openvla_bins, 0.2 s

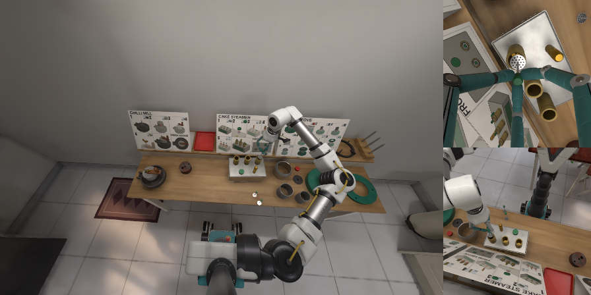R 265 21 943, -1 54 84, -86 42 -28, 9, tips 0 -10 199, 10 6 199, -10 6 199. Base. Camera 1081, 0 -54 -84

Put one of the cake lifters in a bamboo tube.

127 128 131 128 128 128 0 128 128 128 128 128 128 128 128 128 128 128 128
